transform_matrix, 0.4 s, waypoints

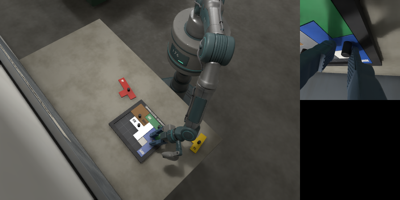R 620 281 38, 49 -40 -77, 66 75 3, 26. Base. Camera 878 430 1103, -35 -29 -89, -74 67 7
matrix: -0.571 0.655 0.495 0.620 0.523 0.755 -0.395 0.281 -0.633 0.033 -0.774 0.038; gripper: 0.026
base: 0.000 0.000 0.000

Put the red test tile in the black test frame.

matrix: -0.567 0.662 0.490 0.620 0.527 0.749 -0.401 0.277 -0.633 0.031 -0.774 0.072; gripper: 0.040
